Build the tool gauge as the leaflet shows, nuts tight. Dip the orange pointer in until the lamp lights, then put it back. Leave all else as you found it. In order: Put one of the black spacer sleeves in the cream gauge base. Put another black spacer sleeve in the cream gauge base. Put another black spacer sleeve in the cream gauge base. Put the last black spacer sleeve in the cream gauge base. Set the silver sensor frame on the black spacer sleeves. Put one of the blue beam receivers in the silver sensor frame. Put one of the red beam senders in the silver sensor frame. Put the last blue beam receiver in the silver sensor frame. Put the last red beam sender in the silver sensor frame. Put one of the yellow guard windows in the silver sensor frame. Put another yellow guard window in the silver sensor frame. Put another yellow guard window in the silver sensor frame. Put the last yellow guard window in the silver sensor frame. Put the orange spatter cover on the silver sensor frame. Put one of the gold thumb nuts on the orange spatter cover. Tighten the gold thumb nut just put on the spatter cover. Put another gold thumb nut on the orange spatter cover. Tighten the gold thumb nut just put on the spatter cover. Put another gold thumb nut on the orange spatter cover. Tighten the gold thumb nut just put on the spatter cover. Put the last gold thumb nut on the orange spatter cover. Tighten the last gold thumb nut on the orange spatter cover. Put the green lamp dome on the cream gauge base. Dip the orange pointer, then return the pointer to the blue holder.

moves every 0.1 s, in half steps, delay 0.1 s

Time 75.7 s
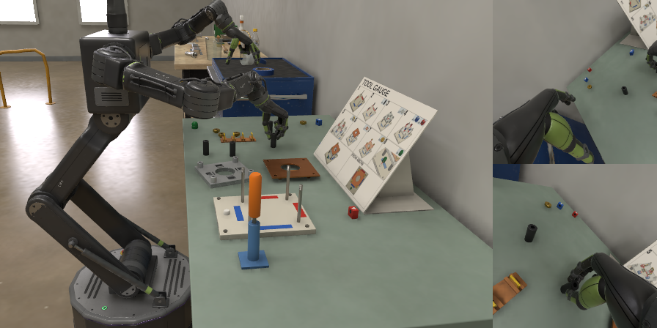C522 R522614611500600500592500540011t515533624i524558625m506559626r490540564l479539558e468564531 L493564689500600500400500495096t515512623i524395624m506394625r490460566l479461560e427541747

R499488494i498494498r500500497l501500498
R498470488l500500498
R498456468r500500497l500500498
R499454437r500500497l500500498
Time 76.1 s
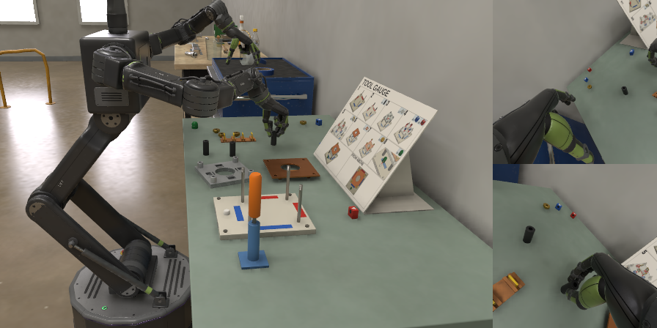C522 R522610610500600500592500540011t515533624i523558626m506559626r491540561l479539555e468563530 L494564689500600500400500495096t515512623i524395624m506394625r490460566l479461560e427541747

R500458413 L497496496
R500464400r499501498l500501498
R502468398e454480439
R504474400e453478444
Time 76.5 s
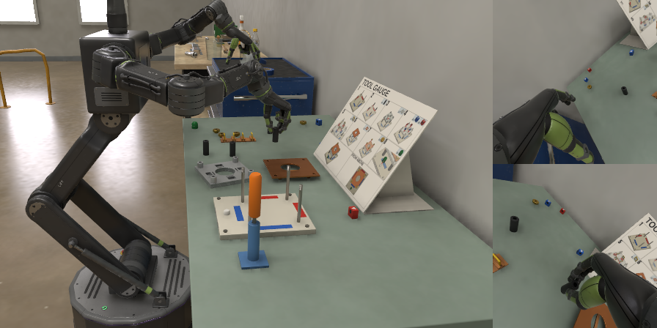C522 R523602590500600500592500540011t515533624i523558626m506559626r490540558l479540553e460559518 L493564689500600500400500495096t515512623i524395624m506394625r490460566l479461560e427541747

R506474399r500501499l500501499
R505474393
R503472394
R500472398r500501499l500501499
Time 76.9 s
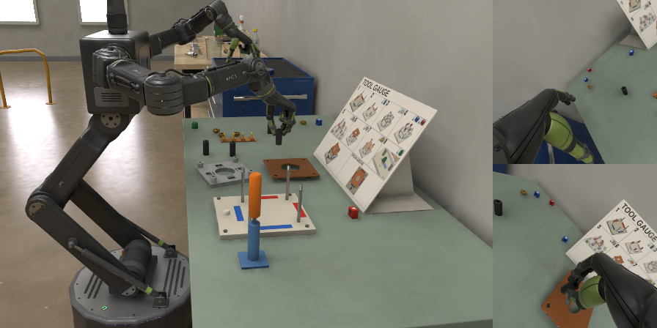C522 R524596568500600500592500540011t515533624i523558626m506559626r490541557l478541552e449555505 L493564689500600501400500495096t515512623i524395624m506394625r490460566l479461560e427541747

R498472401
R500472398
R502472398
R503472396e468486481
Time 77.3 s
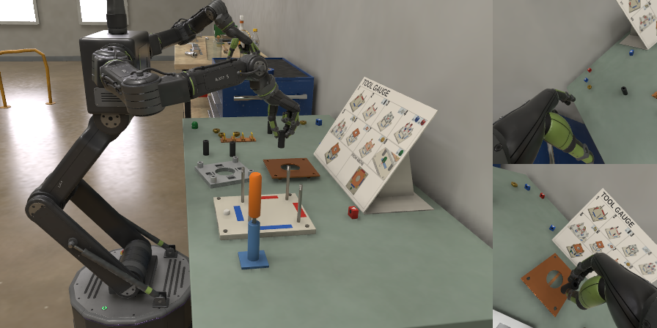C522 R524591548500600500592500540011t515533624i523558626m506559626r490542556l478542551e439553498 L493564689500600501400500495096t515512623i524395624m506394625r490460566l479461560e427541747

R504472398
R504472400t500513496i499493497r500501500
R502476400t500514496i499492497m500493497
R502476400t500512497i499494498m500494498
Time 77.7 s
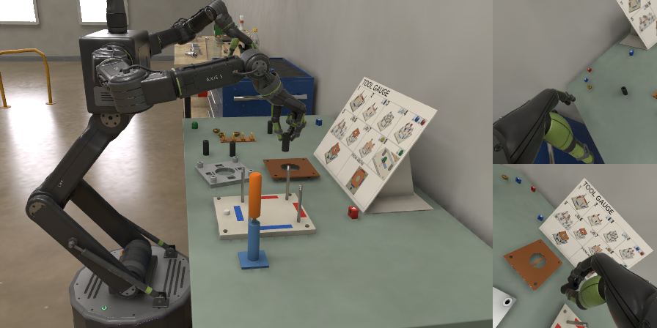C522 R525585522500600500591500540011t515533624i523558625m506559626r490542556l478542551e433551495 L493564689500600501400500495096t515512623i524395624m506394625r490460566l479461560e427541747

R502480408t501514496i499493498m500493497
R502486422t501515495i498492497
R500498445t501517494i498491497m500491496
R501508469
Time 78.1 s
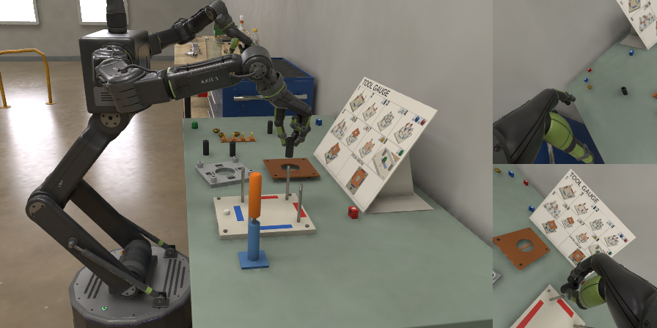C522 R526582503500600500592500540010t515533624i524558625m506559626r490543556l478542551e432551495 L493564689500600501400500495096t515512623i524395624m506394625r490460566l479461560e427541747

R500510488t501514495i499493497m500492496
Rt501511497m500493497
R498500500i499494498
Rm500494497
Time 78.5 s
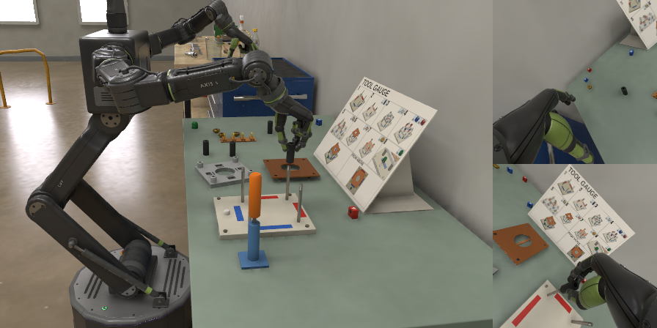C522 R526584500500600500591500540010t515533624i524558625m506559626r490543556l478542551e433551495 L494564689500600501400500495096t515512623i524395624m506394625r490460566l479461560e427541747

hold
hold
R497496505
R497496507
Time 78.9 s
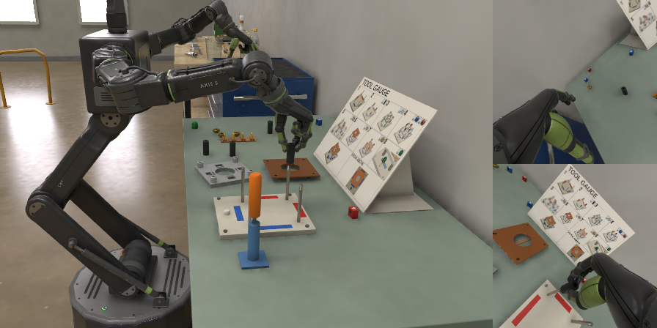C522 R526584500500600500592500540011t515533624i524558625m506559625r490543556l478542551e433551495 L493564689500600501400500495096t515512623i524395624m506394625r490460566l479461560e427541747

hold
hold
hold
R498496502
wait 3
R496500503
R494502503
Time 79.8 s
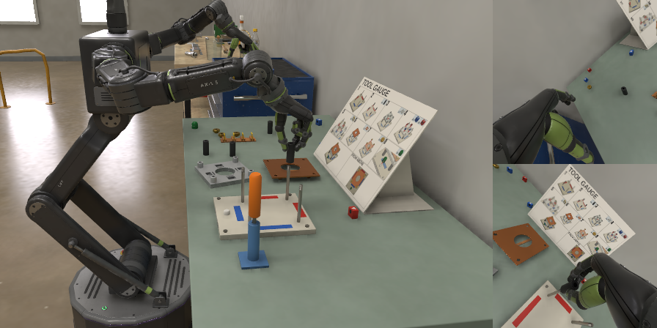C522 R526584501500600500592500540011t515533624i524558625m506559625r490543556l478542551e433551495 L493564689500600501400500495096t515512623i524395624m506394625r490460566l479461560e427541747

R494504503
R496506503
R496522503t502512496i498494498m500494498
R498540502
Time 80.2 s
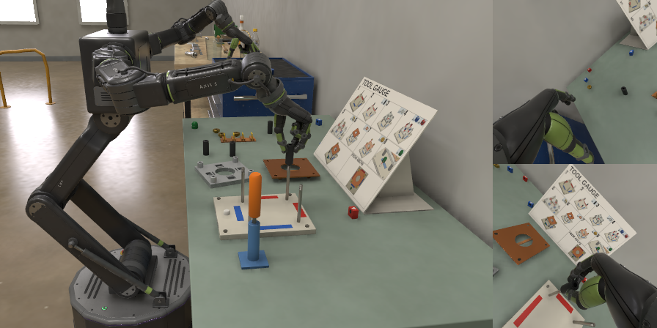C522 R525585501500600500592500540011t515533624i524558625m506559625r490543556l478542551e432552495 L493564689500600501400500495096t515512623i524395624m506394625r490460566l479461560e427541747

R498562502e493510497
R498574502
R498572502
R498562502
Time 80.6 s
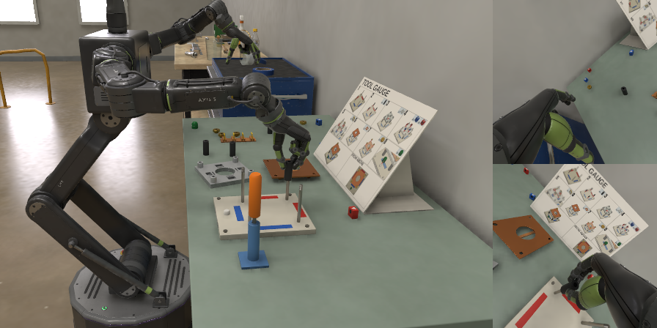C522 R525598501500600500592500540011t515532624i523558625m506559626r490543556l478542551e431554494 L493564689500600501400500495096t515512623i524395624m506394625r490460566l479461560e427541747

R498544502
R498528502
R498512502
R498502502
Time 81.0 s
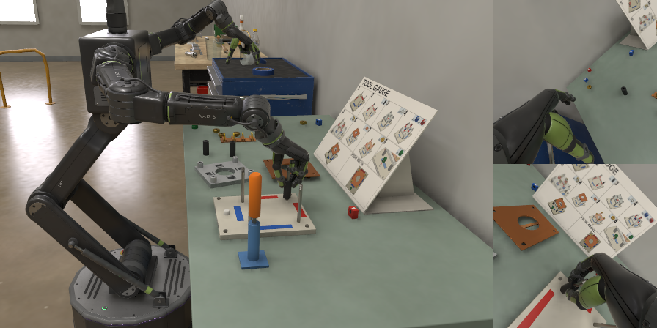C522 R525609501500600500592500540011t515532624i523558625m506559626r490543556l478542551e430557494 L494564689500600501400500495096t515512623i524395624m506394625r490460566l479461560e427541747

hold
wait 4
R498494502t501506499i500497499m500497499
R498492502t500501500i500500501m500499500
R496492503t500498500i500502500m500502500
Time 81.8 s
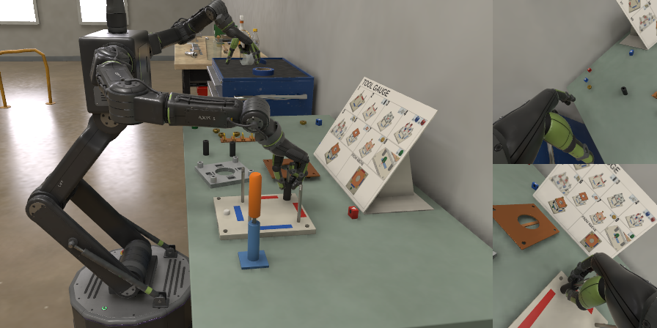C522 R525610501500600500592500540011t515532624i523558625m506559626r490543556l478542551e431558494 L493564689500600501400500495096t515512623i524395624m506394625r490460566l479461560e427541747

R496488503t500496500i500505500m500504500
R496470501t500490499i500512499m500513499r500499502l500499501
R494448501t500485499i500517499m500518499r500498504l501497503
R496422503t500490500i500513500m500513500r500499503l501498505
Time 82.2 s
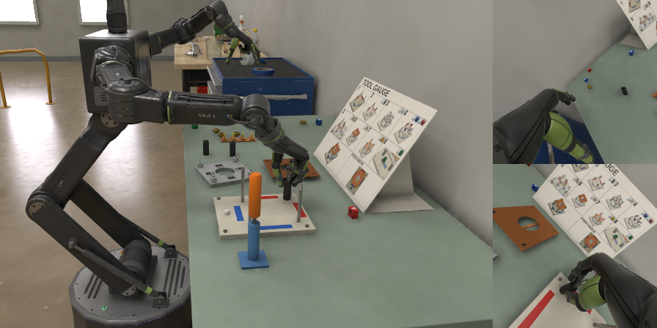C522 R525607501500600500591500540021t515527625i524563625m506564626r490543556l478542551e430557494 L494564689500600501400500495096t515512623i524395624m506394625r490460566l479461560e427541747

R494412513500498500500t500496500i500506500m500505500r500499507
R478438549500492500500l500500502
R460474583500486500500l500501503
R453494598500484500500r500500502
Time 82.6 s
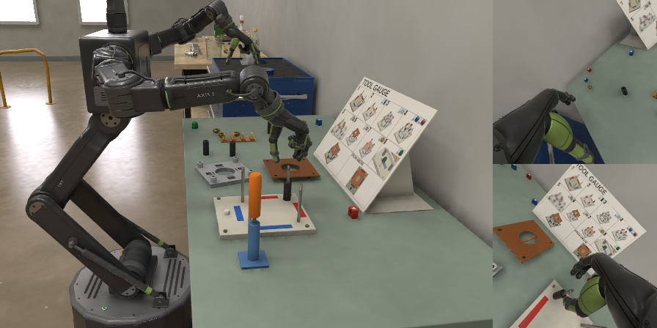C522 R523592506501600500590500543043t515518624i524575625m506576625r490541563l479539556e429553493 L494564689500600501400500495096t515512623i524395624m506394625r490460566l479461560e427541747

R454500604500482500500l500500503e482492491
R454504606500482500500r500500501
R454504606500482502500
R452506604500482502500
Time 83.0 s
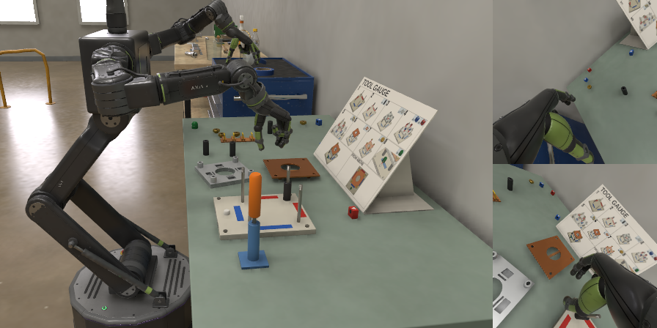C522 R514592528501600499584500554043t515518624i524575625m506576625r490541565l478540559e424552491 L493564689500600501400500495096t515512623i524395624m506394625r490460566l479461560e427541747

R452504604502482500500
R454506602502482500500
R456506602500482500500
R454504604500482500500
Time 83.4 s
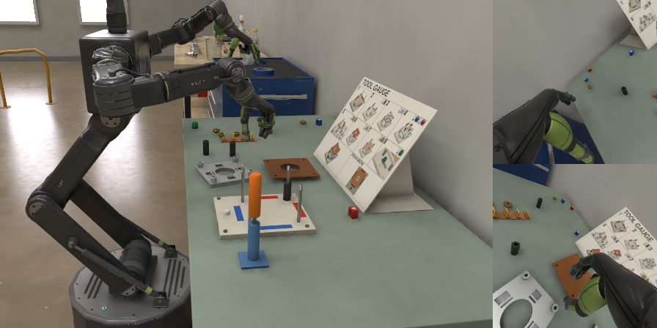C522 R505593548501600499577500564043t515518624i524575625m506576625r490541566l478539559e425553492 L494564689500600501400500495096t515512623i524395624m506394625r490460566l479461560e427541747

R450502605500482502500e540500517
R450504603500484500500
R453508598502484500500
R459518585502484500500
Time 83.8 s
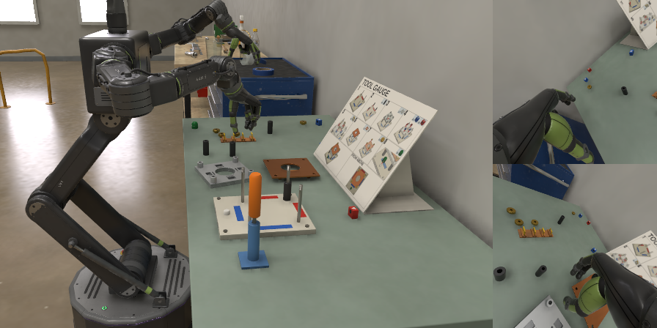C522 R494595573501600499567500574043t515518624i524575625m506576625r490541566l478539559e433554495 L494564689500600501400500495096t515512623i524395624m506394625r490460566l479461560e427541747

R467524565500488500500
R480528536500492500500
R490528514
R496516503
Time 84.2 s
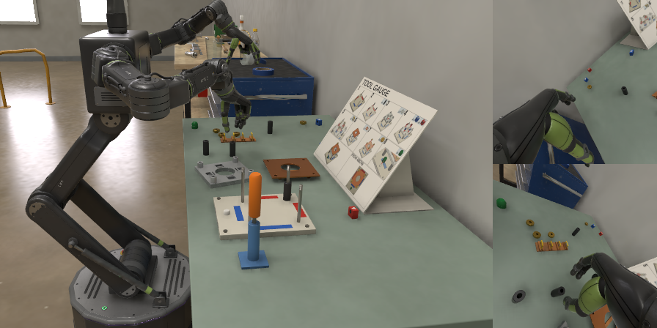C522 R487599588501600499560500580043t515518624i524575625m506576625r490541566l478539559e441557500 L494564689500600501400500495096t515512623i524395624m506394625r490460566l479461560e427541747

hold
hold
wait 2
R500500498
R499500496
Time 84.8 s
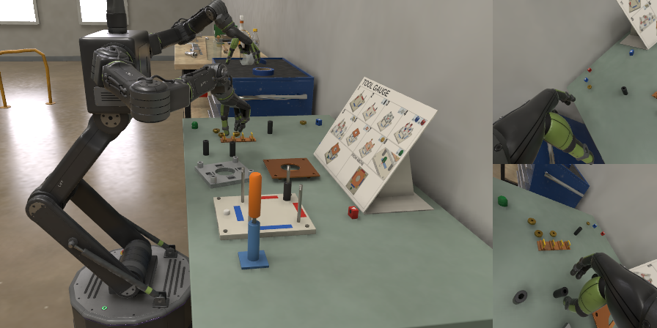C522 R487602588501600499559500581043t515518624i524575625m506576625r490541566l478539559e441558500 L493564689500600501400500495096t515512623i524395624m506394625r490460566l479461560e427541747

hold
hold
hold
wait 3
R497512496
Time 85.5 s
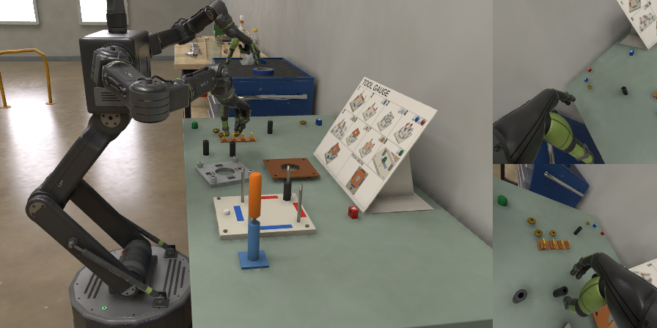C522 R487603588501600499559500580043t515518624i524575625m506576625r490541566l478539559e441558500 L493564689500600501400500495096t515512623i524395624m506394625r490460566l479461560e427541747

R497528492
R497538492
R499540494502498500500
R497534496
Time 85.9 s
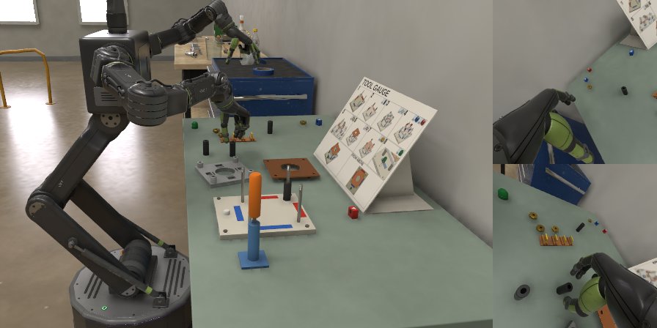C522 R487608587501600499559500581043t515518624i524575625m506576625r490541566l478539559e440560499 L493564689500600501400500495096t515512623i524395624m506394625r490460566l479461560e427541747

R498522498500500500500
R498510498
hold
R498498500
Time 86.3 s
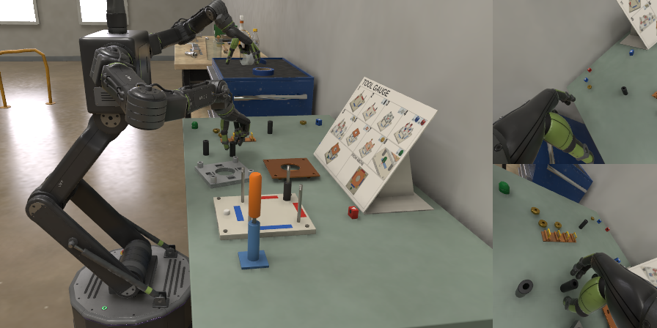C522 R487614586500600500559500581043t515518624i524575625m506576625r490541566l478539559e439562499 L493564689500600501400500495096t515512623i524395624m506394625r490460566l479461560e427541747

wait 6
Rt500505500i500496500m500495500
hold
Ri500496500m500495500
Rt500504500i500496500m500495500
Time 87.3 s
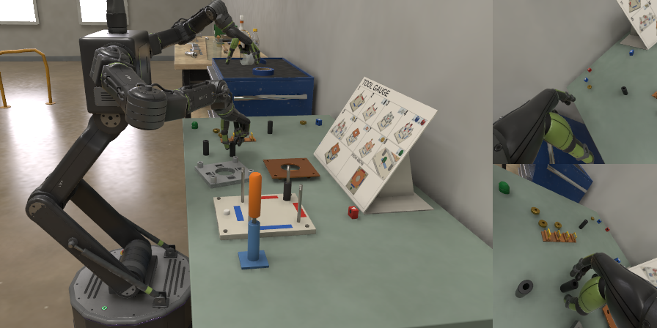C522 R487614586500600500559500581035t515522624i524572625m506571625r490541566l478539559e439562499 L493564689500600501400500495096t515512623i524395624m506394625r490460566l479461560e427541747

Ri500496500m500495500
Rt500503500i500496500m500495500
Rt500504500i500496500m500495500
Ri500496500m500495500
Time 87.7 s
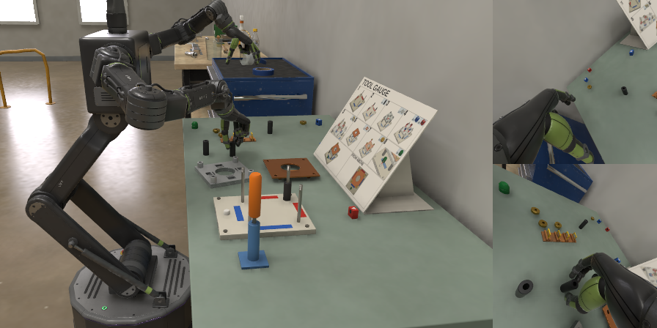C522 R487614586500600500559500581026t515525624i524567625m506566625r490541566l478539559e439562499 L493564689500600501400500495096t515512623i524395624m506394625r490460566l479461560e427541747

Rt500504500i500496500m500495500
Rt500504500i500496500m500495500
Rt500504500i500496500m500495500
Rt500504500i500496500m500495500
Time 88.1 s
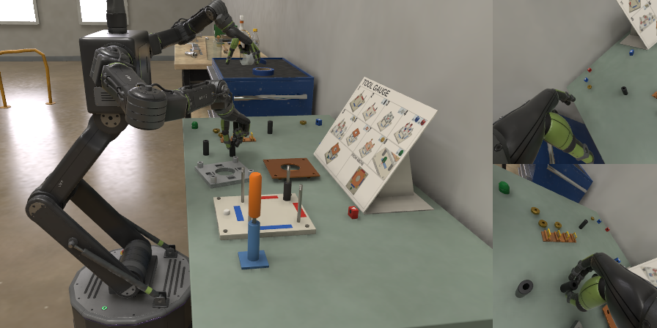C522 R487614586500600500559500581016t515530624i524562625m506560625r490541566l478539559e439562499 L493564689500600501400500495096t515512623i524395624m506394625r490460566l479461560e427541747

Rt500504500i500495500m500494500
Rt500501500i500499500m500499500
Rt500508498i499498499m500497498r500500499
Rt501515495i499495498m499495496r500500497l501500497
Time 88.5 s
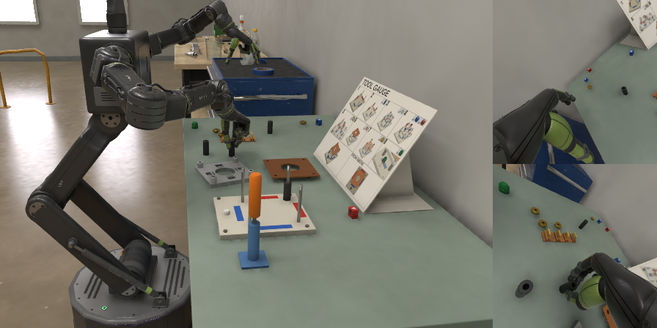C522 R487614586500600500559500581013t515530625i524560626m506557626r490541566l478539559e439562499 L493564689500600501400500495096t515512623i524395624m506394625r490460566l479461560e427541747

Rt501518494i499493497m499492495
Ri499492497r500500497
Rt501516495i498490497m500492497r500500497l501500498
Rl500500498
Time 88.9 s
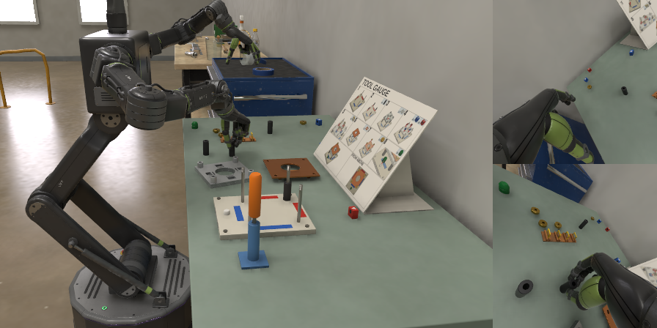C522 R487614586500600500559500581010t516533624i524561625m506556625r490540563l479539556e439562499 L493564689500600501400500495096t515512623i524395624m506394625r490460566l479461560e427541747

Rr500500497l500500498
Rr499500497l500500498
hold
R497486496500502500500r500501497l500501498
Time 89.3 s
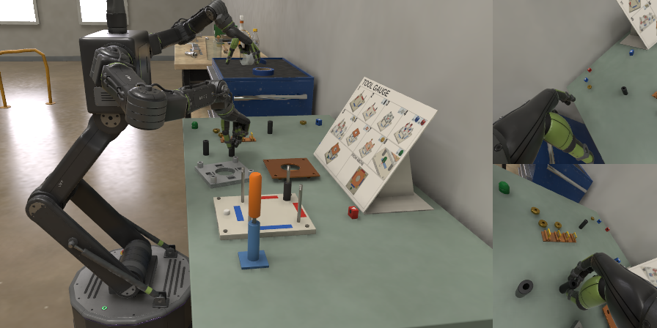C522 R487614586500600500559500581010t515533624i524560626m506556625r490540559l479540554e439562499 L493564689500600501400500495096t515512623i524395624m506394625r490460566l479461560e427541747

R498468488500504500500e495478495
R502454467500508500500
R507450436500512500500
R508452413500514500500r499501499l500501499
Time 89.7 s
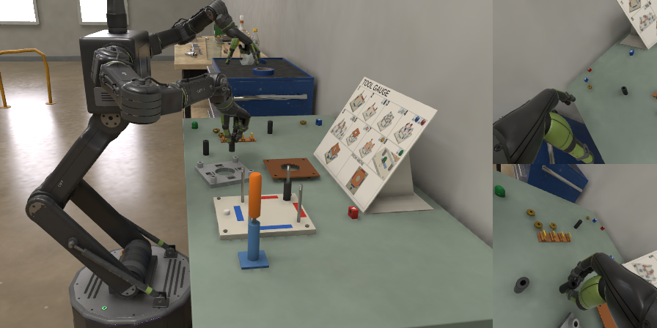C522 R487607581500600500562500578010t515533624i524560626m506556625r491541557l479541552e437558497 L494564689500600501400500495096t515512623i524395624m506394625r490460566l479461560e427541747

R508456401500516500500
R510460397500518500500
R512464396500518500500
R511468394500516500500
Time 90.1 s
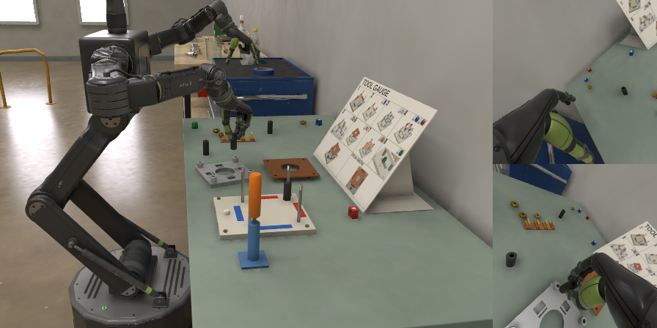C522 R490598560501600500572499570010t515533624i524560626m506556625r490542556l478541551e421553490 L493564689500600501400500495096t515512623i524395624m506394625r490460566l479461560e427541747

R509468393500516502500
R509468395500516500500
R512470398498518500500
R512468398498518500500
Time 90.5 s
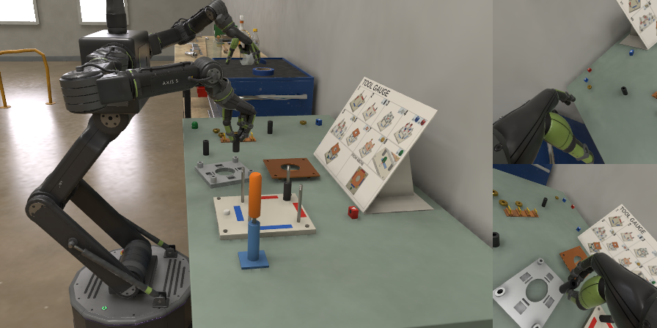C522 R492591536501600500580499560010t515533624i524560626m506556625r490542556l478541551e408550488 L493564689500600501400500495096t515512623i524395624m506394625r490460566l479461560e427541747

R512466396500516500500
R514466398500516500500
R516470397498518500500
R513476404498516500500
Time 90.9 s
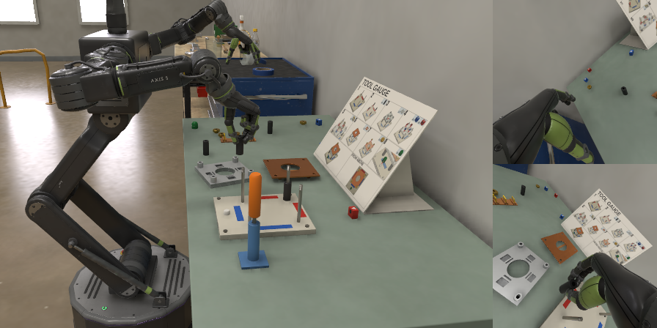C522 R495584513500600501587499549010t515533624i524560626m506556625r490542556l478542551e403549487 L493564689500600501400500495096t515512623i524395624m506394625r490460566l479461560e427541747

R510484419498512500500
R505494440498510500500
R502508465500508500500
R501512484
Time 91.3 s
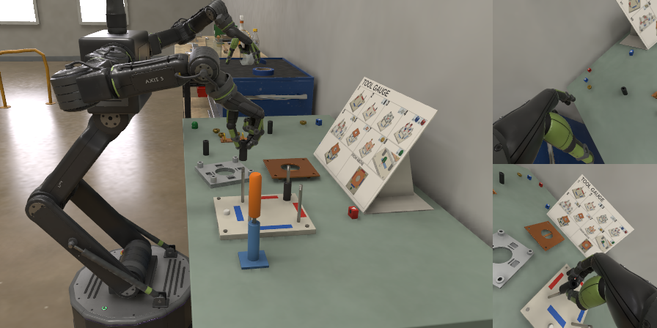C522 R497582498500600500591500542010t515533624i524560626m506556625r490542556l478541551e404549487 L493564689500600501400500495096t515512623i524395624m506394625r490460566l479461560e427541747

R499506494
hold
hold
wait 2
R499496504
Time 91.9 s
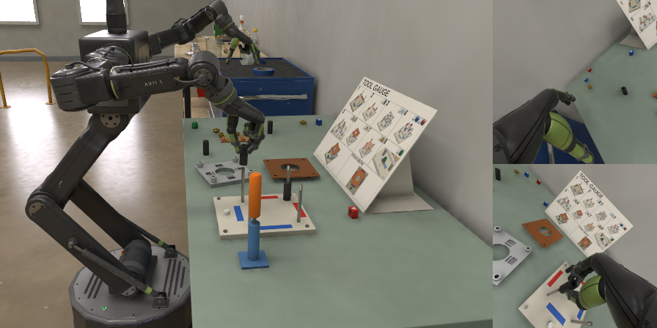C522 R497584495500600500592500540010t515533624i524560626m506556625r490542556l478541551e404549487 L493564689500600501400500495096t515512623i524395624m506394625r490460566l479461560e427541747

R497496505
hold
hold
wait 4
R498500500501500496500
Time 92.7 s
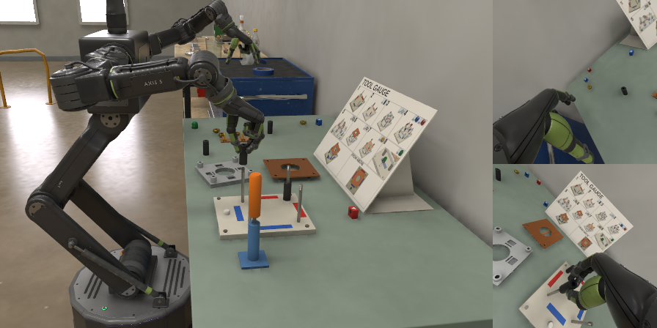C522 R497584496500600500592500540010t515533624i524560626m506556625r490542556l478541551e403549487 L493564689500600501400500495096t515512623i524395624m506394625r490460566l479461560e427541747

R496502501505500493500
R494504501
R496506501
R498520500
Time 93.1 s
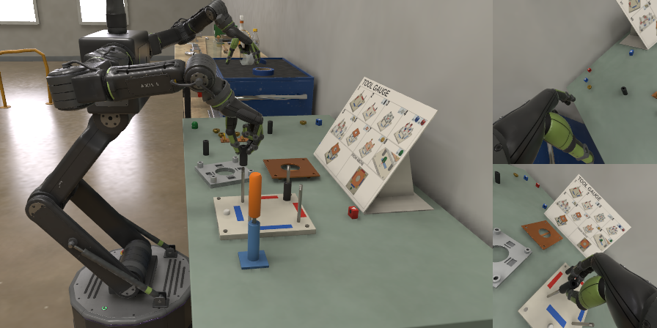C522 R497585496503600503591496540010t515533624i524560626m506556625r490542556l478541551e401548487 L493564689500600501400500495096t515512623i524395624m506394625r490460566l479461560e427541747

R500538502
R498560502
R496574503i498489496m500494497r500501500
R498572500
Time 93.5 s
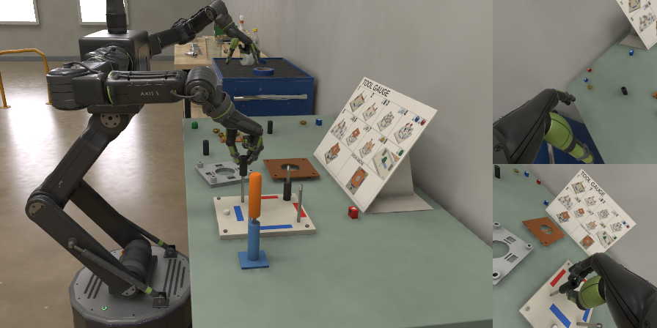C522 R497591496503600503591496540010t515533624i524560626m506556625r490542556l478541551e401548487 L493564689500600501400500495096t515512623i524395624m506394625r490460566l479461560e427541747

R500562500
R498546500
R496530501
R496512501
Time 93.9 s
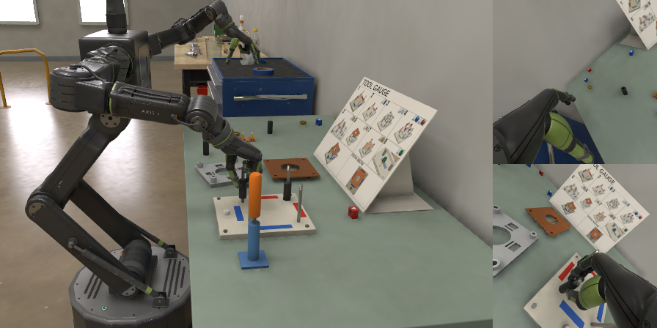C522 R497608495503600503591496540010t515533624i524560625m507556625r490543556l478542551e402549487 L493564689500600501400500495096t515512623i524395624m506394625r490460566l479461560e427541747

hold
R498498500
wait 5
R498494502t501508498i499495498m500497499
R498492502t499500500i500499500m500499500
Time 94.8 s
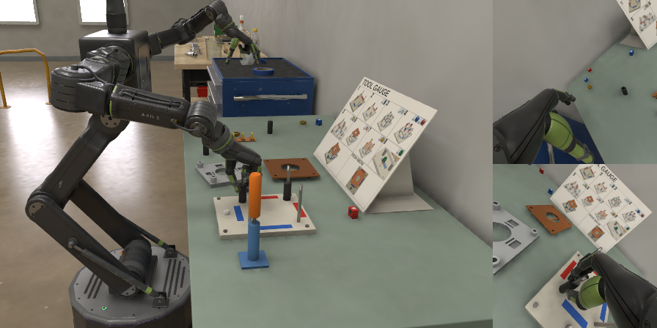C522 R497610495503600502591496540010t515533624i524560625m507556625r490543556l478542551e402549487 L493564689500600501400500495096t515512623i524395624m506394625r490460566l479461560e427541747

R498490502t500498500i500502500m500502500
R496486501t500496500i500504500m500504500 L497500505
R496470501t500490500i500510500m500515500r500499502l500499501 L489500518500496500500
R498450502t500486500i500517499m500518499r500499504l501497503 L480498536500492500500
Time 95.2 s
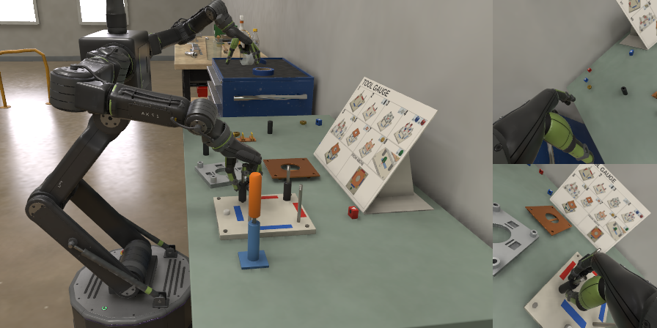C522 R497608495503600503592496540015t515530624i524562626m507558626r490543556l478542551e402549487 L493564689500600501400500495096t515512623i524395624m506394625r490460566l479461560e427541747

R499424508t500490500i500511500m500515500l501498505 L472498558500490500500
R502410520m500507500r500499507 L467498575500488500500
R506434556r500499505l500500502 L463500584500484500500
R513468593i500499500r500499505l500500502 L461502586500484500500
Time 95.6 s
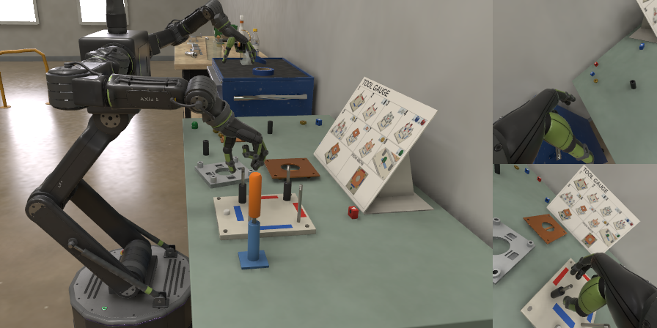C522 R497594497503600502592496540043t515518624i524576625m507576625r490541561l479539555e401548487 L488564700500600501401500488096t515512623i524395624m506394625r490460566l479461560e417543752

R516490611r500500502 L463502584500484500500
R514498611l500500502 L465500577500484500500
R514502609r500500501 L471500566500486500500
R516502611500500500500l501500502e554512506 L476500555500490502500
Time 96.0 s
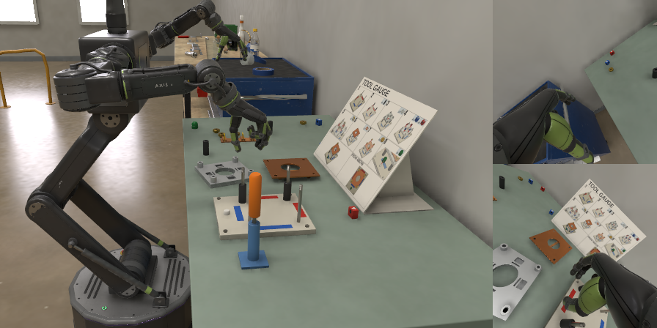C522 R500590519503600502592497540043t515518624i524576625m507576625r490541565l478539557e406549488 L481564718500600500403500475096t515512623i524395624m506394625r490460566l479461560e401546755

R518502611e563508513 L483498538500494502500e480500502
R518504611e570506518 L486498525500494500500
R516504611498500500500 L492498514
R514504611
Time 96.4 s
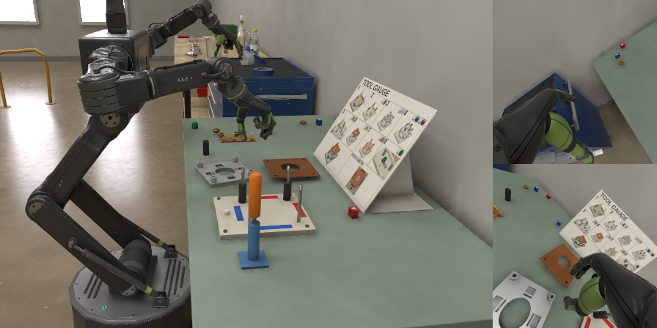C522 R505591543503600502592497540043t515518624i524576625m507576625r490540566l479539559e419551490 L476565727499600500405499470096t515512623i524395624m506394625r490460566l479461560e393547756

R514502611
R512500612
R512502612500500502500e587502551
R514504611
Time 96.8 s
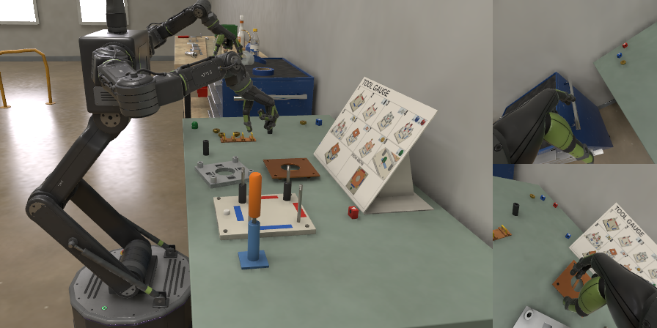C522 R508592565502600501592498540043t515518624i524576625m507576625r490540566l479539559e438555498 L476564728499600500405499469096t515512623i524395624m506394625r490460566l479461560e393547756

R514504609
R512504608
R512502608
R512500610
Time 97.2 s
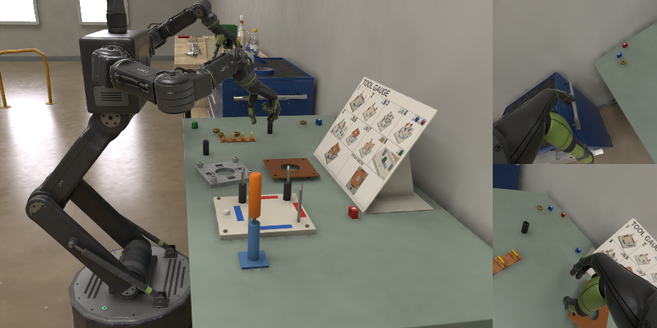C522 R511593589501600501592499540043t515518624i524576625m507576625r490540566l479539559e456555513 L477564728499600500405499469096t515512623i524395624m506394625r490460566l479461560e393548756

R514500611500500500500e562494594
R518502609
R518502609
R517504607500500498500
